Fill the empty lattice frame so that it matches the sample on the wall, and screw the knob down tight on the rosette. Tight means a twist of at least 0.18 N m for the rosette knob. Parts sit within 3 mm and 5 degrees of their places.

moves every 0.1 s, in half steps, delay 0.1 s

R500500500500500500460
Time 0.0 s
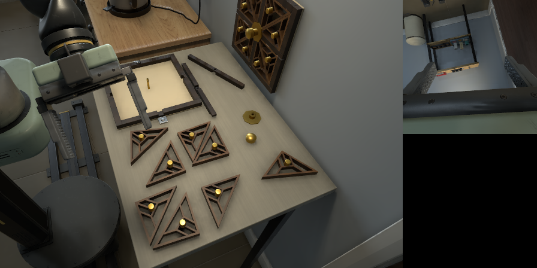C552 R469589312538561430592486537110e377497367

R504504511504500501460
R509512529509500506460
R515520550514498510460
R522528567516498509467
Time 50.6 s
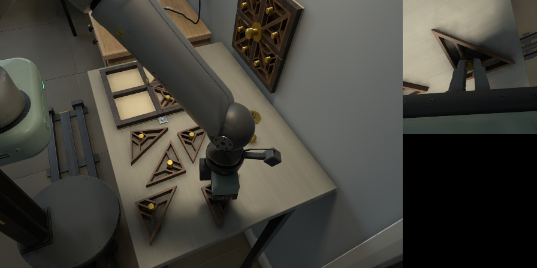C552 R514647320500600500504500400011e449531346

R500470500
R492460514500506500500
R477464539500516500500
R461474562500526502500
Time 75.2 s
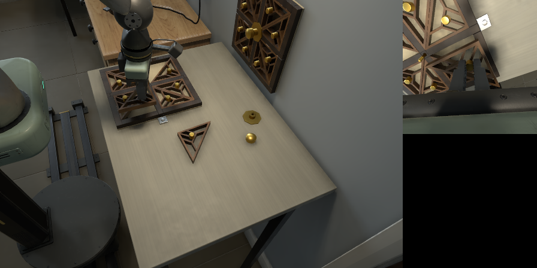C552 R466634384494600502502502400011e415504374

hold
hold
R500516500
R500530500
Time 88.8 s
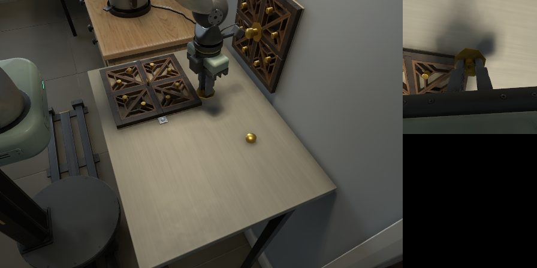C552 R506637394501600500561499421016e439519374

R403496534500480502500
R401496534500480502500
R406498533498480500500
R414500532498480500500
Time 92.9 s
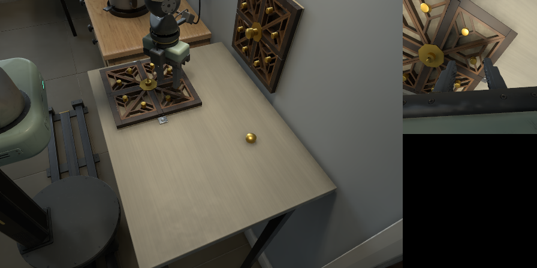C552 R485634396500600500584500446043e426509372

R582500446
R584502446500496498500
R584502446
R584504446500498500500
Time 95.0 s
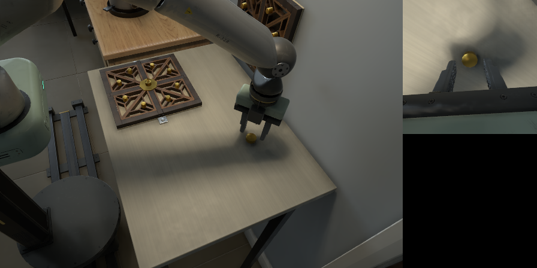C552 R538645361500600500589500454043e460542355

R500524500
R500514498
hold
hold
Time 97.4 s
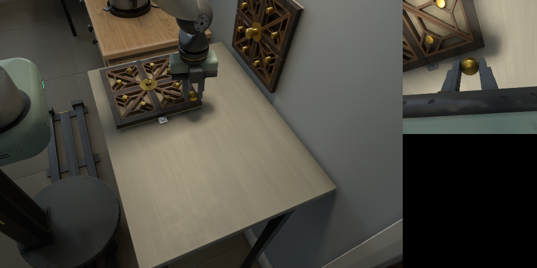C552 R499637386500600500599500516027e438517361

R427496548500466502500
R427498548500466502500
R427500548500466500500
R431500543500466500500
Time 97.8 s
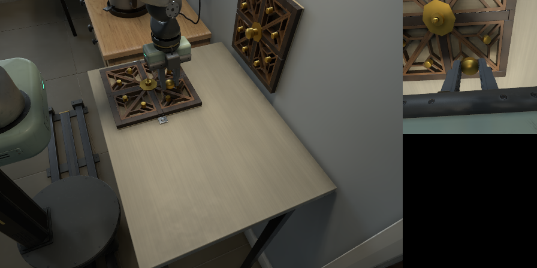C552 R481636398500600500590500544027e430512365

R437502542500466502500
R447504534500470502500
R462506525500474500500
R476506515500484500500
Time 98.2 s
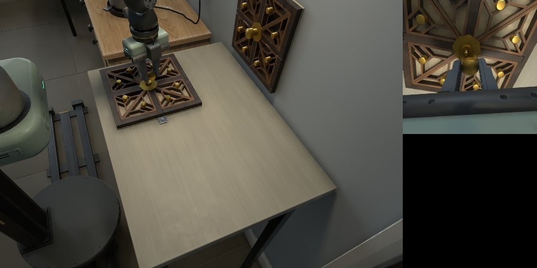C552 R468637407500600500576500565027e426509368

R491504506
R498500500500498500500
hold
R500500500
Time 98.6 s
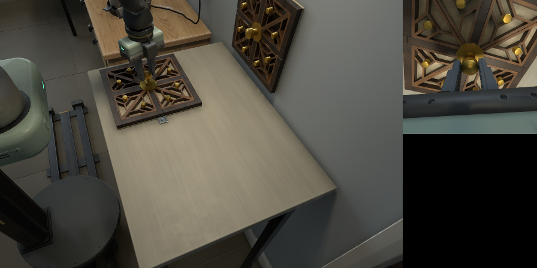C552 R466638408500600499572500569027e425508369

R500502500
R500506500
R500510500
R500512500
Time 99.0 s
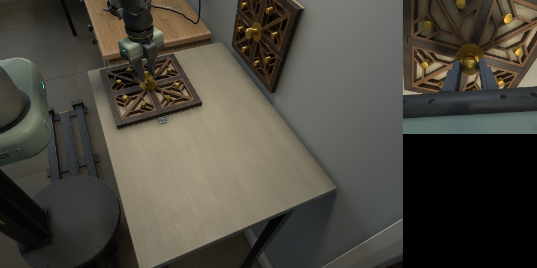C552 R466639408500600499572500569027e426509369

R500510500
R500508500
R500506500
hold
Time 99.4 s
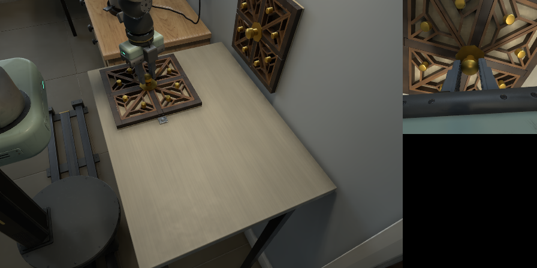C552 R466641408500600500572500569027e427510370

R500502500
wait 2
R500502500500524500500
R500502500500550500500
R500502500500574500500
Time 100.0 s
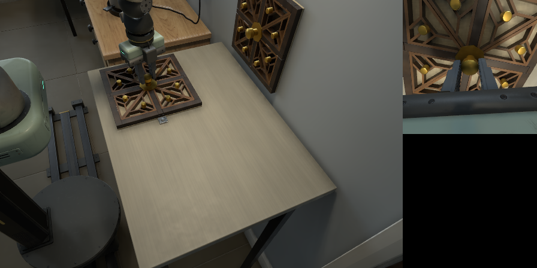C552 R466641408500600500581500559027e427510370

R500502500500594500500
R500502500500604500500
R500502500500604500500
R500502500500604500500
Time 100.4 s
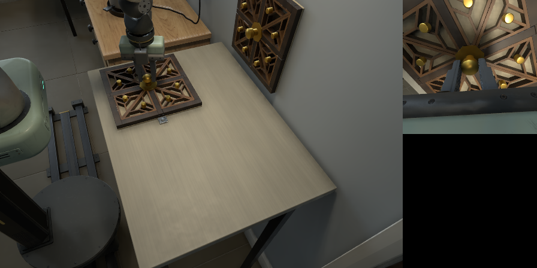C552 R466641408500600500600500502027e425509375

R500502500500604500500
R500502500500604500500
R500502500500604500500
R500502500500604500500
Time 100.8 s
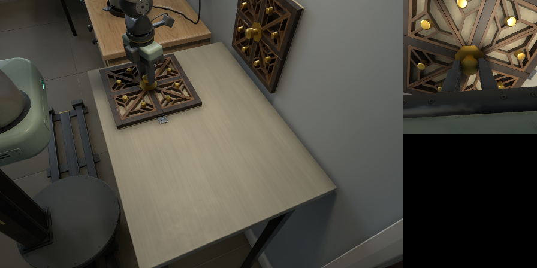C552 R466641408500600500564500423027e422508381

R500502500500604500500
R500502500500604500500
R500502500500604500500
R500502500500604500500
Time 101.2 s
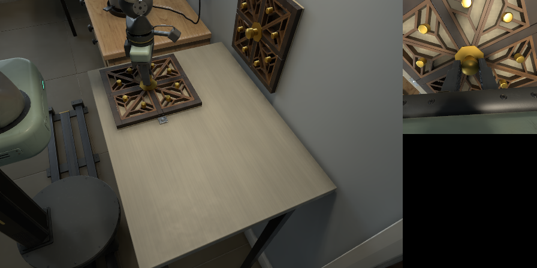C552 R466641408500600500490500401027e419508387

R500502500500604500500
R500502500500602500500
R500502500500602500500
R500502500500604500500
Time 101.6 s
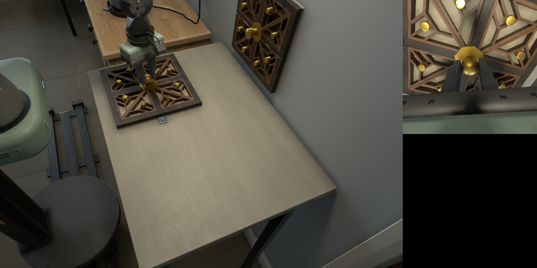C552 R466641408500600500428500430027e417508392

R500502500500604500500
R500502500500602500500e492506524
R500502500500600500500
R500502500500586500500
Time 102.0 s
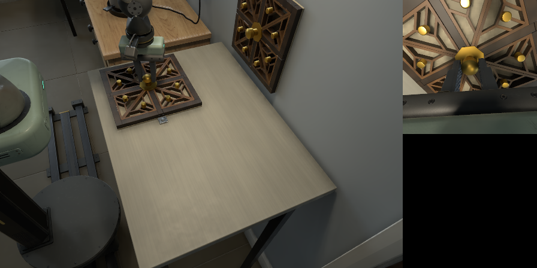C552 R466641408500600500400500503027e414509398

R500502500500566500500
R500502500500538500500
hold
hold
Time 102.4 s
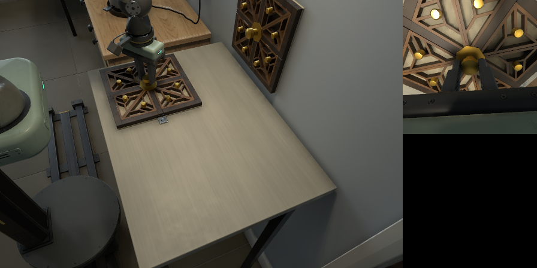C552 R466641408500600500414500551027e412510402

R500502500500476500514
R500502500500448500510
R500502500500424500500
R500500500500406500500
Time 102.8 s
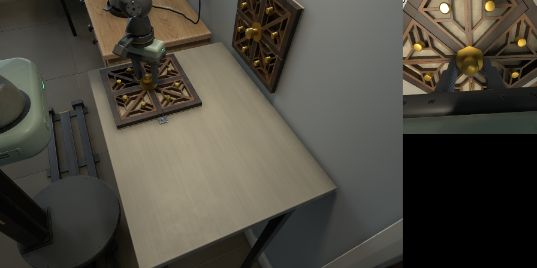C552 R466641408500600500404500527041e413509400

R500500500500398500500
R500500500500396500506
R500500502500396500500
R500498500500396500500
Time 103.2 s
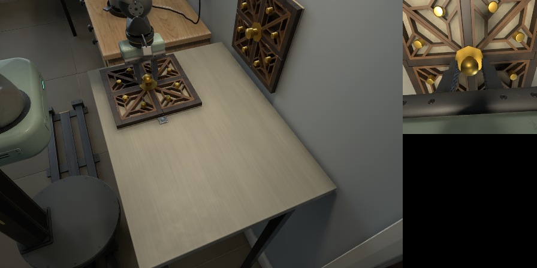C552 R466641408500600500408500460037e416508395

R500498500500398500500
R500500500500398500500
R500502500500396500500
R500500500500396502500
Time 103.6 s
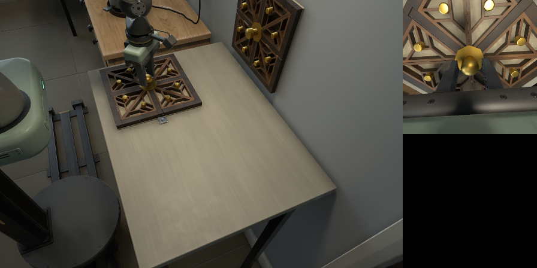C552 R466641408500600500464500407037e418508389

R500500500500398500500
R500500500500398500500
R500500500500396500500
R500500500500398500500
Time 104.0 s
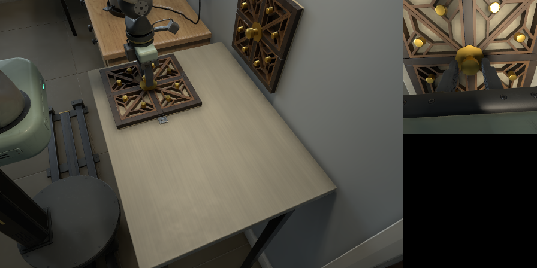C552 R466641408500600500542500409037e421508383

R500500500500398500500
R500500500500398500500
R502500500500398500500
R500500500500396500500
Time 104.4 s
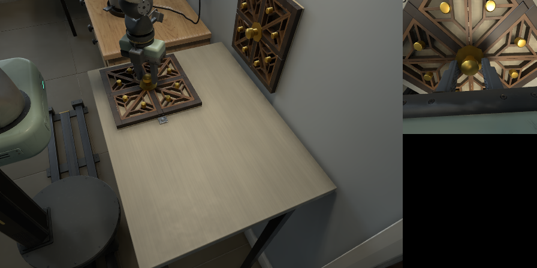C552 R466641408500600500597500476037e424508378

R500500500500396500500
R500500500500398500500
R500500500500398500500
R500500500500396500500
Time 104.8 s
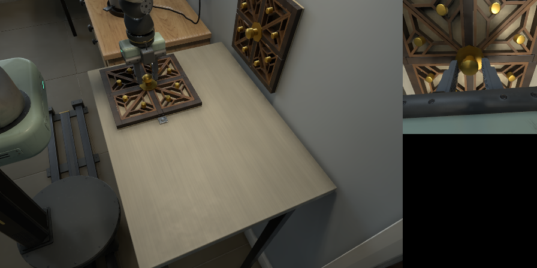C552 R466641408500600500585500553037e427510372

R500502500500398500500e517510462
R500502500500398500500
R500500500502398500500
R500500500500400500500
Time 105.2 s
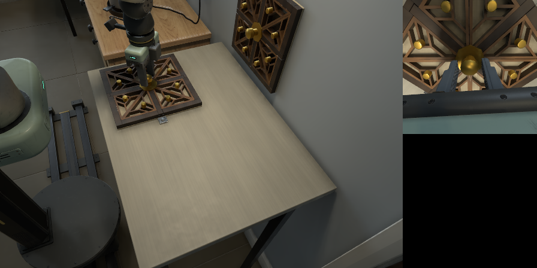C552 R466641408500600500521500598037e431512365

R500500498500414500500
R500500500500434500500
R500500500500464500500
hold
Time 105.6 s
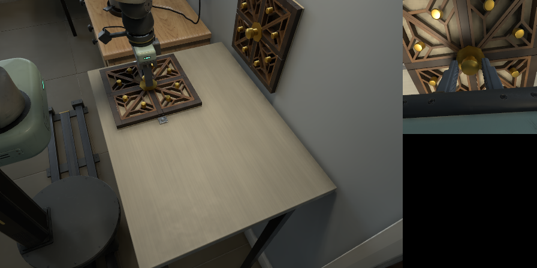C552 R466641408500600499463501593037e434514358

hold
R500500500500524500463
R500500500500550500500
R500500500500574500500
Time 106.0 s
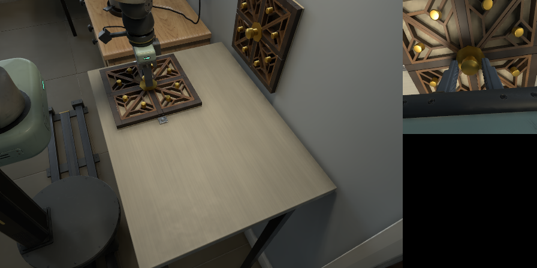C552 R466641408500600500474500597027e434514358

R500500500500594500500
R500500500500602500500
R500500500500602500500
R500500500500604500500
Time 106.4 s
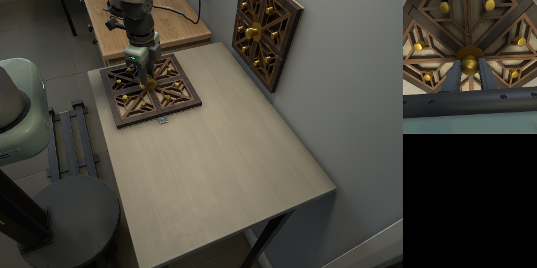C552 R466641408500600500543500590027e430512365

R500500500500604500500
R500500500500602500500
R500500502500602500500
R500500502500604500500
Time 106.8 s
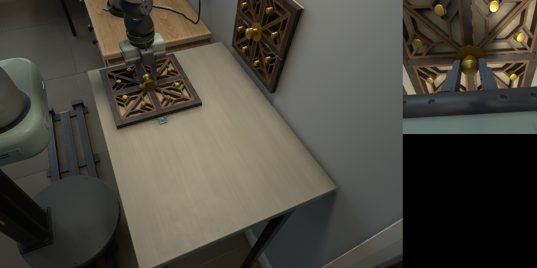C552 R466641408500600500595500532027e427510372

R500500502500604500500
R500500502500602500500
R500500502500602500500
R500500502500602500500
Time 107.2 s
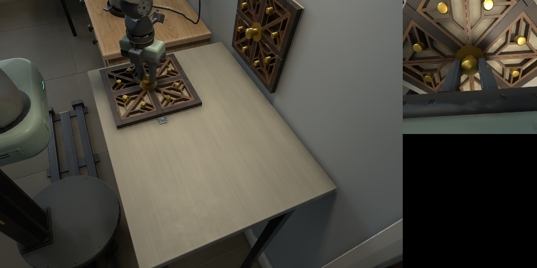C552 R466641408500600500593500463027e424509378

R500500502500604500500
R500500502500604500500
R500500502500602500500
R502500500500602500500
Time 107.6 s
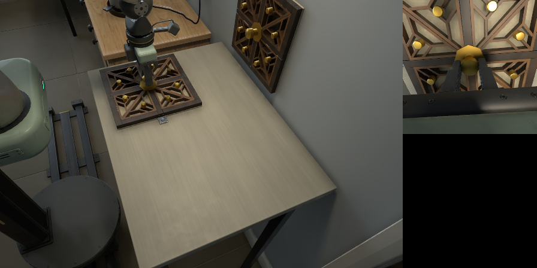C552 R466641408500600500529500404027e421508383

R502500500500604500500
R502500500500602500500
R502500500500602500500
R502500500500604500500
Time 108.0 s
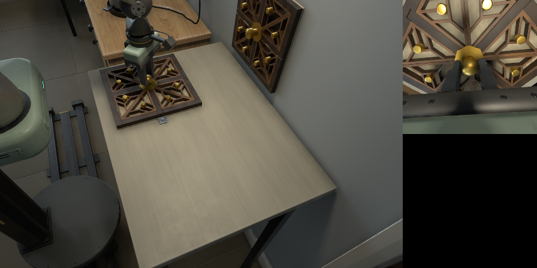C552 R466641408500600501452501412027e418508389

R500500500500604500500
R500500500500602500500
R500500500500602500500
R500500500500604500500
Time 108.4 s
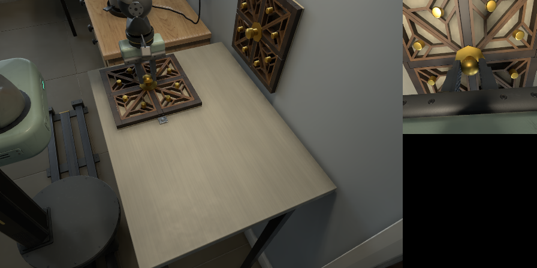C552 R466641408500600500404501473027e416509395

R500500500500600500500
R500500500500586500500
R500500500500566500500
R500500500500536500500
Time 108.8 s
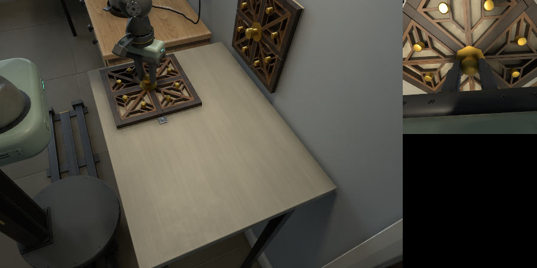C552 R466642408501600500409501542027e413510401

R500500500500512500500
hold
hold
R500500500500476500515
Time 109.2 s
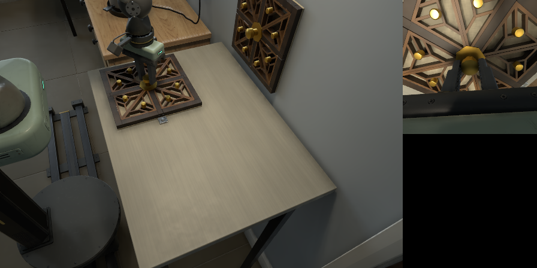C552 R466642408501600500414501551027e412510403

R500500500500450502510
R500500500500426502500
R500500500500406500500
R500500500500398500500
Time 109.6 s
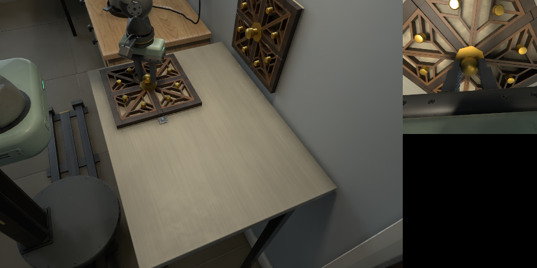C552 R466642408500600500400500509036e414510400

R500500500500396500500
R500500500500396500500
R500500500500396502500
R500500500500398502500
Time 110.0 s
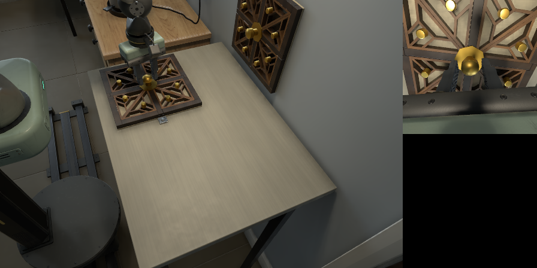C552 R466642408500600500424500435037e416509394

R500500500500398500500
R500500500500396500500
R500500500500398500500
R500500500500398500500
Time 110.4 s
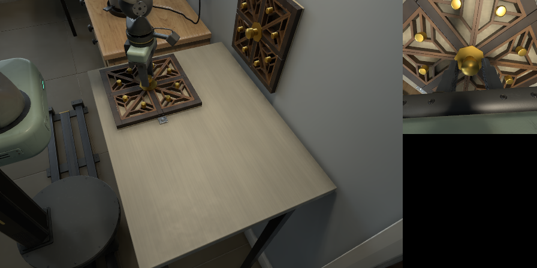C552 R466642408500600500494500400037e419508388

R500500500500396500500
R500500500500396500500
R500500500500398502500
R500500498500398502500
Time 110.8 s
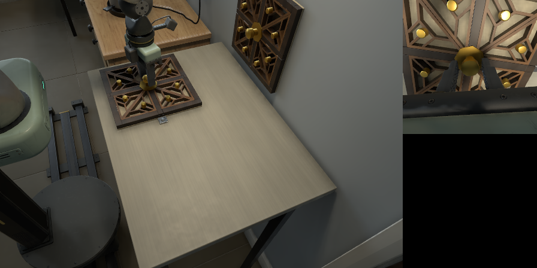C552 R466641408500600500567500426037e422508382

R500500500500398500500
R500500500500398498500e515504469
R500500500500398500500
R500500498500398500500
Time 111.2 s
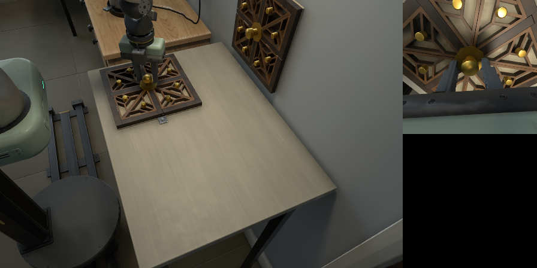C552 R466641408500600500600500496037e425509376

R500500500500396500500
R500500500500396500500
R500500500500398500500
R500500500500398500500
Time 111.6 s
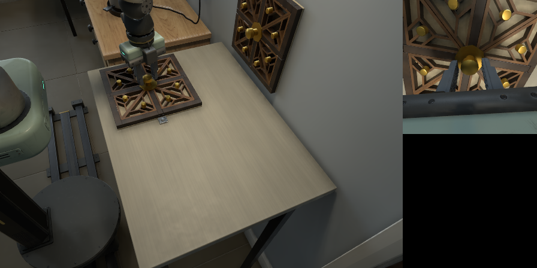C552 R466641408500600499573500569037e428510370

R500500500500396500500
R500500500500398500500
R500502500500400502500
R500500500500414502500
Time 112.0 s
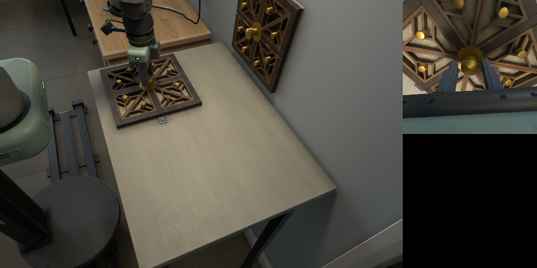C552 R466641408501600499511500599037e431512363

R500500500502434500500
R500500500500464500500
R500500500500490500500
R500500502
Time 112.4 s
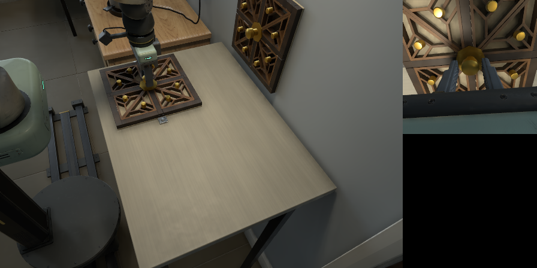C552 R466641408500600500462500593037e434515357

hold
R500500500500504500463
R500500500500522500500
R500500500500548500500
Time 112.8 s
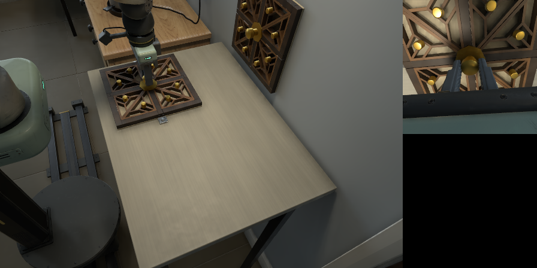C552 R466641408500600500463500593027e434515357

R500500500500574500500
R500500500500594500500
R500500500500602500500
R500500500500602500500
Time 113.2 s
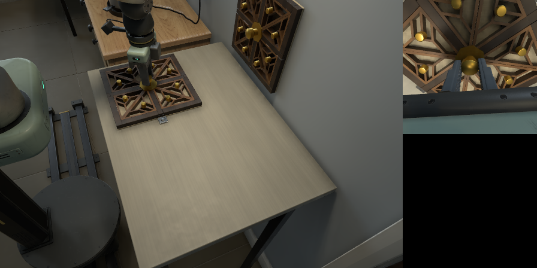C552 R466641408500600500525500597026e431512363

R500500500500602500500
R500500500500604500500
R500500500500604500500
R500500500500602500500
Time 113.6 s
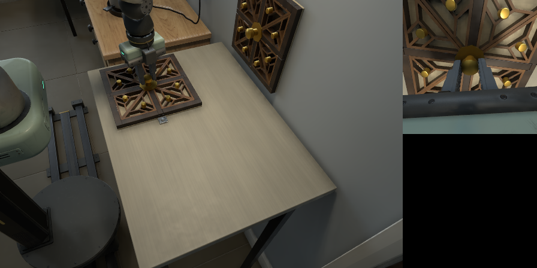C552 R466642408500600500587500550026e428510370

R500500500500602500500
R500500500500604500500
R500500502500604500500
R500500502500602500500
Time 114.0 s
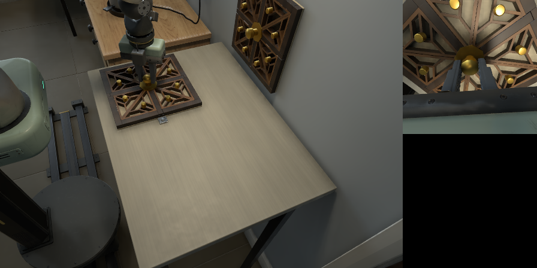C552 R466642408500600500596500472026e425509376

R500500502500602500500
R500500500500602500500
R500500500500602500500
R500500500500604500500
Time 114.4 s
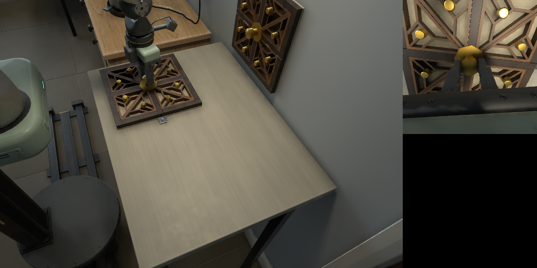C552 R466642408500600500548500412026e422508382

R500500500500604500500
R500500500500604500500
R500500500500602500500
R500500500500602500500
